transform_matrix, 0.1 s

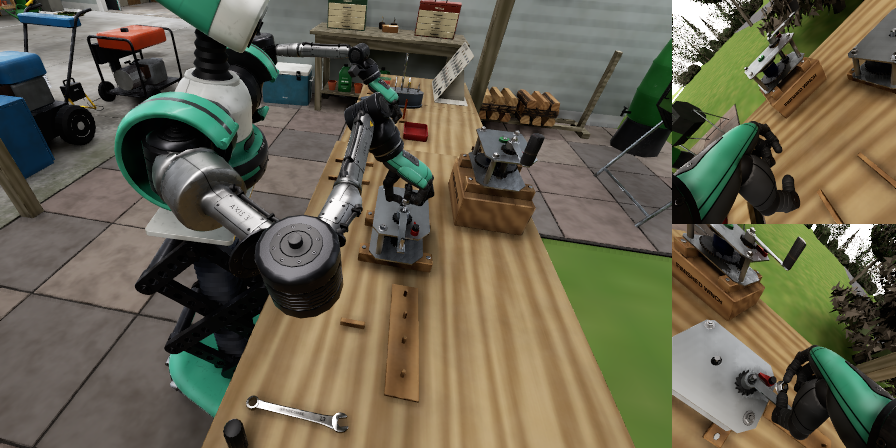R 447 -108 1037, 0 0 -100, 100 -9 0, 6, tips 17 31 107, 18 62 108, 6 44 67, -10 42 60, -22 41 54. L 445 375 1024, 0 0 -100, -94 34 0, 21, tips 17 -22 107, 17 -72 108, 6 -44 74, -10 -40 66, -22 -39 59. Base. Camera 284 -702 1447, 2 78 -62, 100 1 5
right matrix: 0.087 0.996 -0.004 0.447 0.996 -0.087 -0.001 -0.108 -0.001 -0.004 -1.000 1.037; gripper: 0.006; thumb: 0.017 0.031 0.107; index: 0.018 0.062 0.108; middle: 0.006 0.044 0.067; ring: -0.010 0.042 0.060; little: -0.022 0.041 0.054
left matrix: -0.343 -0.939 0.004 0.445 -0.939 0.343 0.001 0.375 -0.002 -0.004 -1.000 1.024; gripper: 0.021; thumb: 0.017 -0.022 0.107; index: 0.017 -0.072 0.108; middle: 0.006 -0.044 0.074; ring: -0.010 -0.040 0.066; little: -0.022 -0.039 0.059
base: 0.000 0.000 0.000

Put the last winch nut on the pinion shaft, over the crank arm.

right matrix: 0.083 0.997 0.003 0.454 0.997 -0.083 0.000 -0.083 0.001 0.003 -1.000 1.024; gripper: 0.002; thumb: 0.017 0.033 0.105; index: 0.019 0.058 0.106
left matrix: -0.344 -0.939 0.003 0.445 -0.939 0.344 0.000 0.375 -0.001 -0.003 -1.000 1.023; index: 0.016 -0.072 0.108; little: -0.021 -0.039 0.059
base: 0.000 0.000 0.001
